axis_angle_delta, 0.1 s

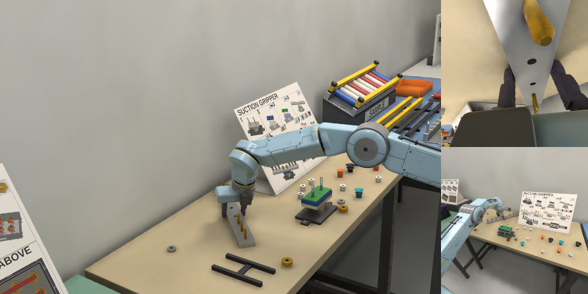R 802 111 16, 23 -14 -96, 68 73 6, 44. Base. Camera 28 1241 715, 56 -76 -34, -81 -58 -5

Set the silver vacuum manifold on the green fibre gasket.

position: -0.2 0.0 0.3; rotation: 0.86 0.18 -0.47 0.1; gripper: 3.5
